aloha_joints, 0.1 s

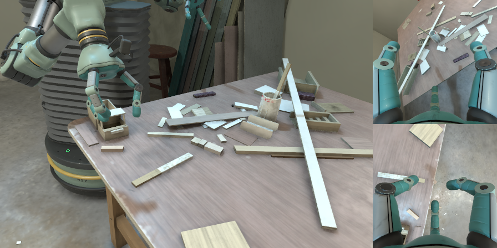R joints -8 43 43 117 71 -124 172, 336 -652 177, 39 -46 -80, -84 -54 -10, 58, tips 0 -45 146, 29 17 135, -29 17 135. L joints 54 49 -49 136 -144 69 -89, 479 72 316, 55 -68 -48, -81 -57 -12, 142, tips 0 82 147, 71 -41 147, -71 -41 147. Torso joints 180. Camera 516 -1102 437, -6 87 -49, 99 11 8
[0.938, 0.847, -0.856, 2.372, -2.519, 1.204, -1.549, 1.00, 0.000, 0.082, 0.147, 0.071, -0.041, 0.147, -0.071, -0.041, 0.147, -0.143, 0.751, 0.750, 2.047, 1.237, -2.159, 3.007, 0.41, 0.000, -0.045, 0.146, 0.029, 0.017, 0.135, -0.029, 0.017, 0.135, 0.180]

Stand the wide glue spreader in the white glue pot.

[0.938, 0.848, -0.855, 2.372, -2.518, 1.203, -1.550, 1.00, 0.000, 0.082, 0.147, 0.071, -0.041, 0.147, -0.071, -0.041, 0.147, 0.129, 0.624, 0.689, 1.896, 1.142, -2.285, 3.049, 0.34, 0.000, -0.033, 0.135, 0.027, 0.015, 0.133, -0.027, 0.015, 0.133, 0.180]
